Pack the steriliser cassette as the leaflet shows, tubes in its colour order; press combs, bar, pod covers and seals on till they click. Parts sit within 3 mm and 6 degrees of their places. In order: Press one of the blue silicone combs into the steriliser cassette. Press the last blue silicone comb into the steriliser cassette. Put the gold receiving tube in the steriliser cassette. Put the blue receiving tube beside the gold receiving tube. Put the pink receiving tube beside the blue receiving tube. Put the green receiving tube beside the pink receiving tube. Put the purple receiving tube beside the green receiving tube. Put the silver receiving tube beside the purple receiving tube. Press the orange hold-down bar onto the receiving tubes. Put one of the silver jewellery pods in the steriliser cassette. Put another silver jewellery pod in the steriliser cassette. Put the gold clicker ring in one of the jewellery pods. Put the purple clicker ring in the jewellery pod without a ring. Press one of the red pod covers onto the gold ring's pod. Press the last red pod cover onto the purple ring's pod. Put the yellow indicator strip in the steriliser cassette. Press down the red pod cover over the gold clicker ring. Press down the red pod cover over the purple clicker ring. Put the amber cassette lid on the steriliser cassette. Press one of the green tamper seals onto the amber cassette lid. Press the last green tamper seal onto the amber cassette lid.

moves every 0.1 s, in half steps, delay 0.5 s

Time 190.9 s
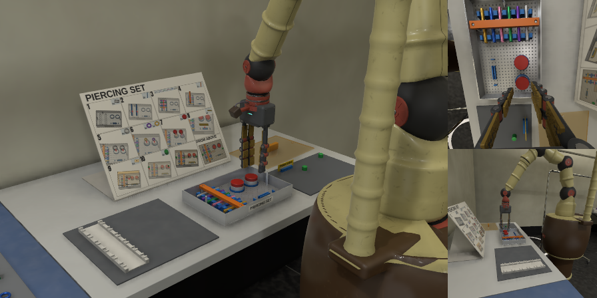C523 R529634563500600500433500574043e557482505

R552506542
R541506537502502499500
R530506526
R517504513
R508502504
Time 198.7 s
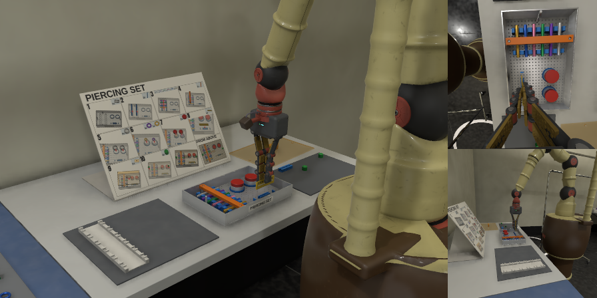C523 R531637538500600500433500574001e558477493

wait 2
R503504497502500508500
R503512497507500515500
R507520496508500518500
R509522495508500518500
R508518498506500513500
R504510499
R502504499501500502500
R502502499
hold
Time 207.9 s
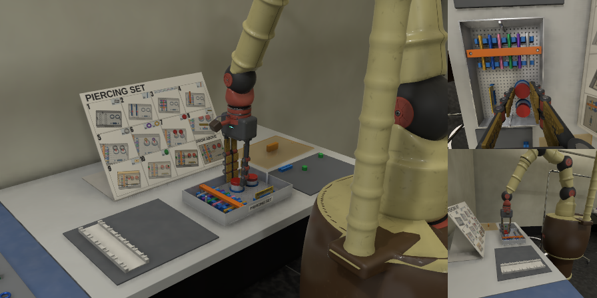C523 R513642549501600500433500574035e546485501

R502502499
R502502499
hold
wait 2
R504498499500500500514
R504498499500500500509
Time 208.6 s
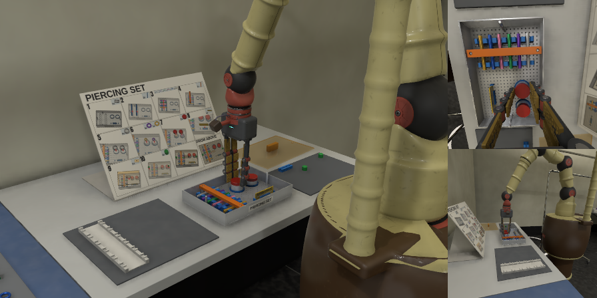C523 R513642549501600500433500574035e545485502

hold
hold
hold
hold
hold
hold
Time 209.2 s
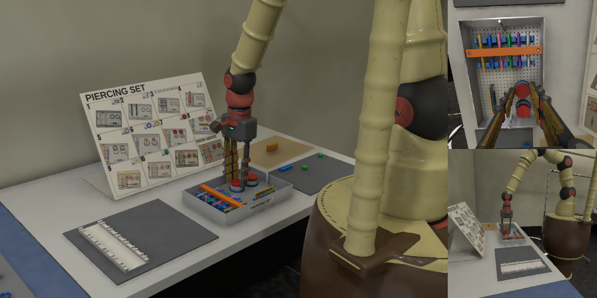C523 R513643549501600500433500574044e545485502

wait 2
R503488501
R505480503
R520476515
R534478527
R544488538
R547500541
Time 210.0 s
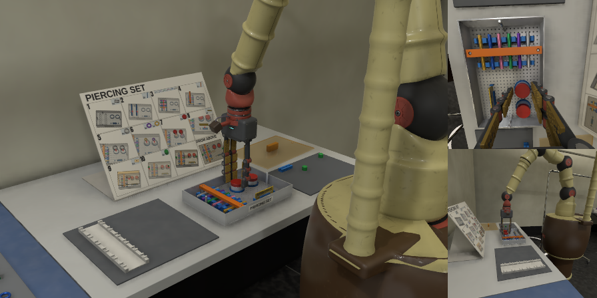C523 R513643549501600500433500574044e546485501

R535512529
R517516513
R506512500
R501506497
hold
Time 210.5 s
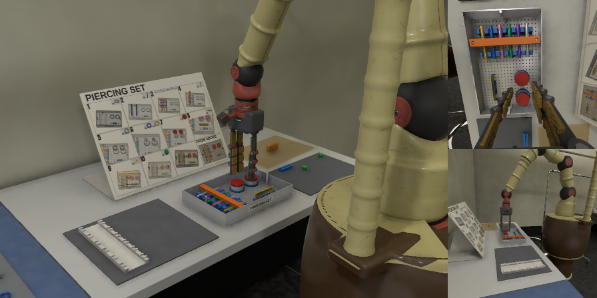C523 R520639555500600500433500574044e551484504

hold
hold
R502498499500500500482
hold
hold
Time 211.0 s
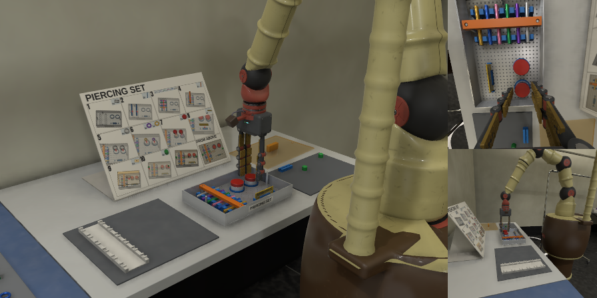C523 R523642558501600500433500574044e551486507

hold
hold
hold
hold
hold
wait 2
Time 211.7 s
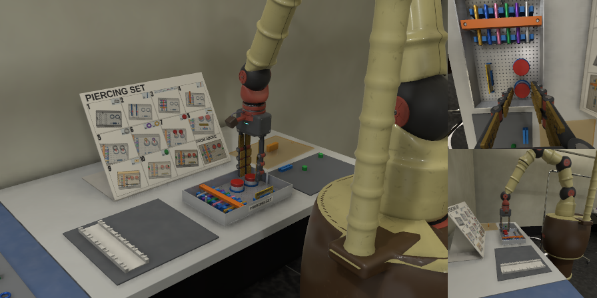C523 R523643558501600500433500574037e551486507

R502494499
R502492499
R502490499
hold
R502494499
hold
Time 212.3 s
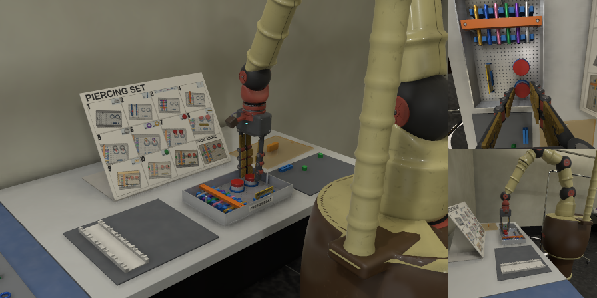C523 R523642558501600500433501574035e551486507

hold
hold
R502498499
R504500499
R503502497
R502504499
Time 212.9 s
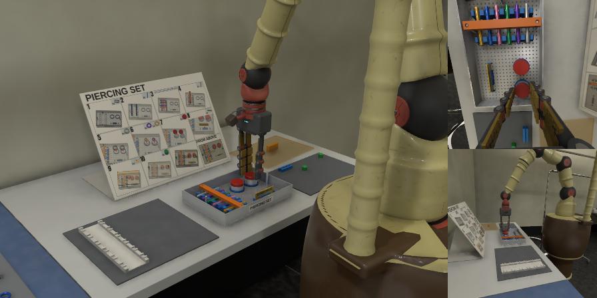C523 R523641558501600500433500574035e551485506

hold
R502498499
hold
hold
R502496499500500500514
R502496499500500500509
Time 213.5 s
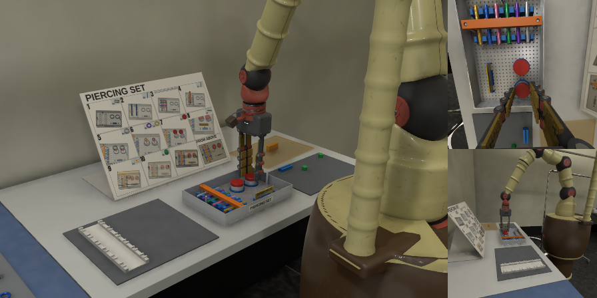C523 R523642558501600500433501574035e551486507

hold
hold
hold
hold
hold
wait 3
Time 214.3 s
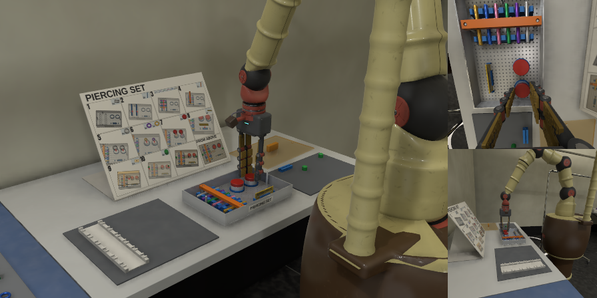C523 R523642558501600500433501574038e551486507

R501492497
R502482499
R504468507
R510460518500498500488
R517462539
R522470560
R527484577
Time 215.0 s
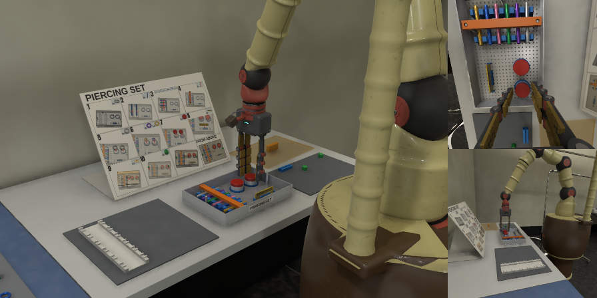C523 R523641558501600500433501574044e552485506

R531492589500498500500
R534496592
R534496592
R533498588502498499500
R532496591
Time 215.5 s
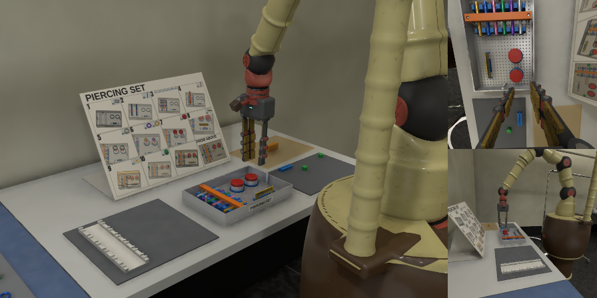C523 R527633571501600500432501574032e556484509

R532496591503498501500
R531498589503498501500
R529502583502498499500
R527504575502498499500
R521506565
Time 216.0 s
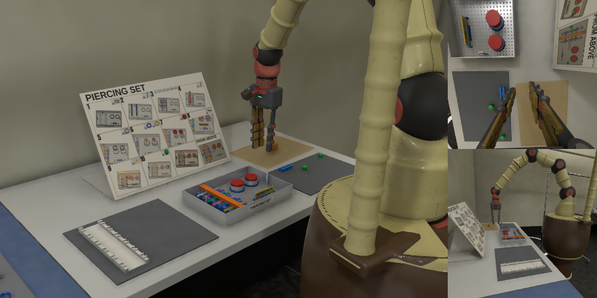C523 R537633598501600499431501572032e560493522

R517510551
R513512534
R509512520
R503508510
R500506500502498499500
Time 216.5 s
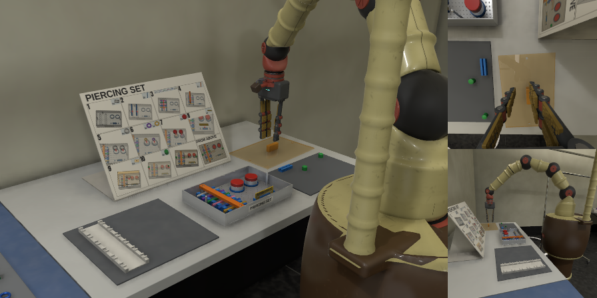C523 R544635619500600499430501571032e564505535

hold
hold
hold
hold
hold
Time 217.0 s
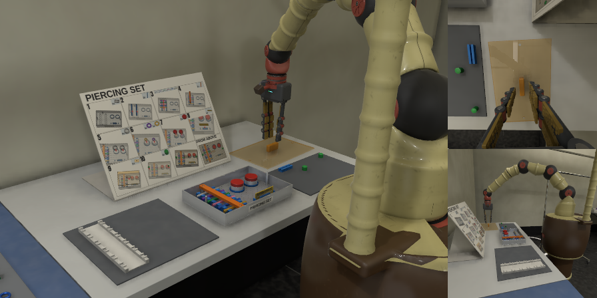C523 R546639624501600500429501571032e564510538

R496496495
hold
hold
hold
hold
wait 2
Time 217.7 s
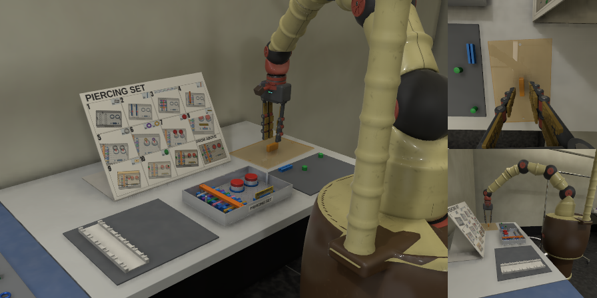C523 R545639624501600500429500571032e564510538

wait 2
R501502497
R503510497
R503516497
R501518497
R499520498
R499518496
R499512496
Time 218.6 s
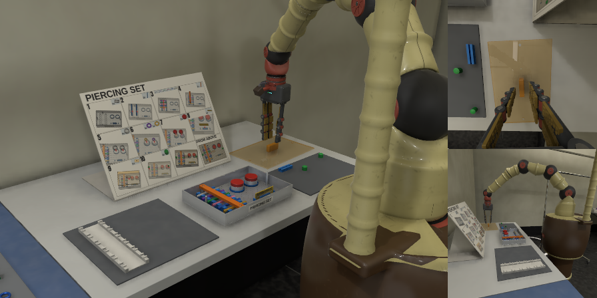C523 R546640624501600500429500571032e564511539

R501506497
R501502497
hold
hold
R499496498500500500468
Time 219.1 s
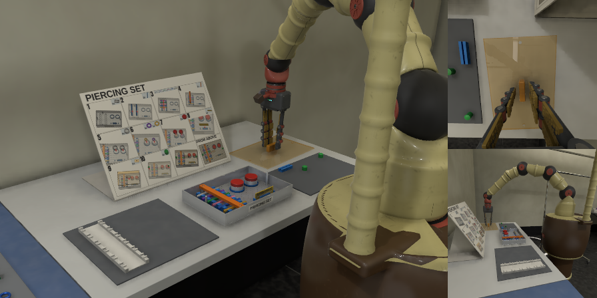C523 R546646624501600500429501571032e564514540

hold
hold
hold
hold
hold
hold
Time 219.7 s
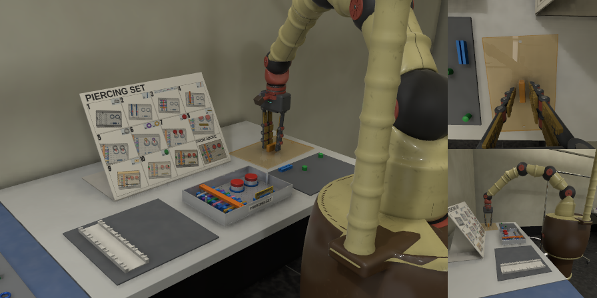C523 R546646624501600500429500571032e564515541

hold
hold
hold
hold
hold
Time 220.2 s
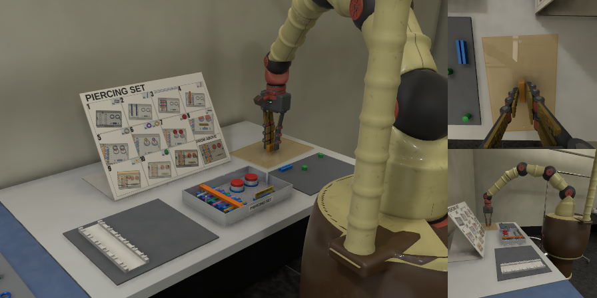C523 R546646624501600500429501571014e564515541

R499488496
R499480496
R499462498
R501446496
R505436484
R510440467
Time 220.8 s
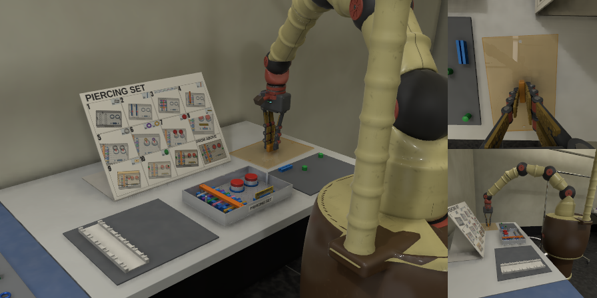C523 R546646624501600500429501571013e564515540

R516454446
R523472429500502500500
R528488413
R529492408
R522494407
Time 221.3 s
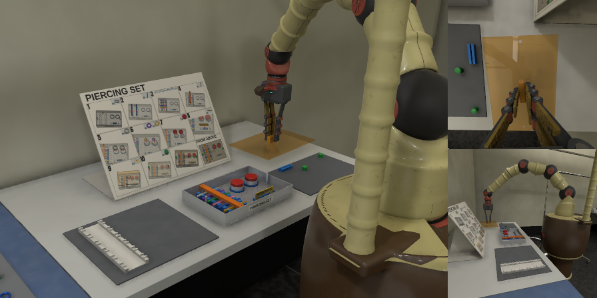C523 R546636622500600500429500571013e565505535

R510496408497502499500
R490498411
R475496416
R459496419498502501500
R446496419
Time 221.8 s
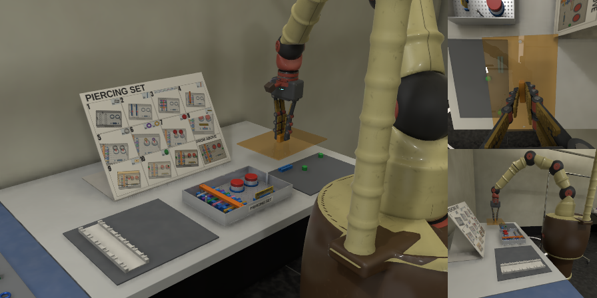C523 R553631601500600501430499571013e569490522

R439496421
R439496421
R439498421498502501500
R437496422
R437496422
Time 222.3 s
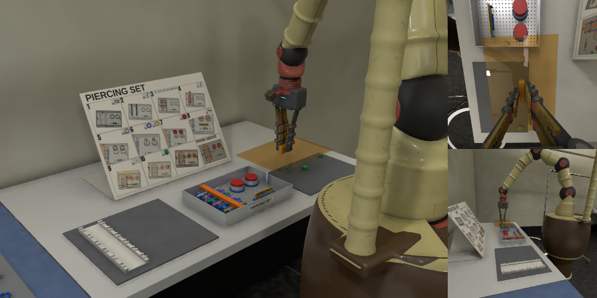C523 R546631576500600501431500573013e565482510

R439498423500502500500
R443498428
R447496433
R455496445
R467498456497502503500
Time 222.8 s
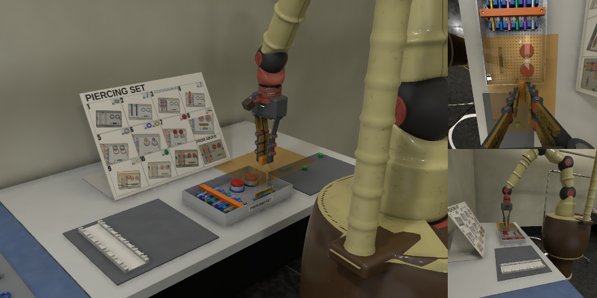C523 R528631556501600501432500573013e557478500

R478496471
R489494485
R496494493
R501496497500500500500
hold
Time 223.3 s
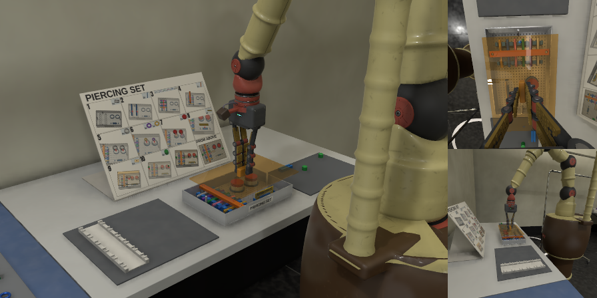C523 R515632539501600501433500574013e550476491

hold
hold
hold
R504496501
R505496503
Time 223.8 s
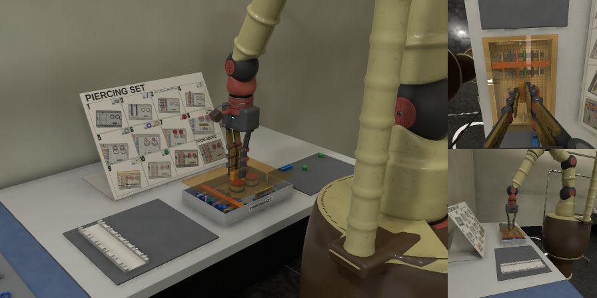C523 R513632537501600500433500574013e550476490

hold
hold
hold
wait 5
R502500499
R504506499
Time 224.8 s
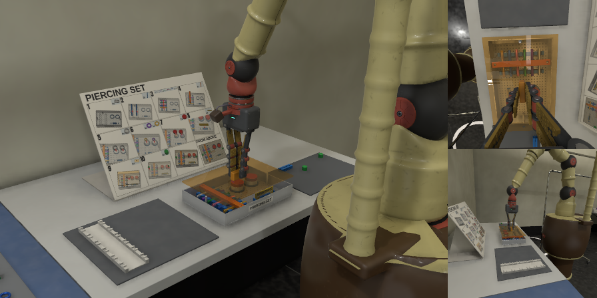C523 R513632538501600500433500574013e550476491

R504508499
R502508499
R502504499
hold
R502498499
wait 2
R504498499
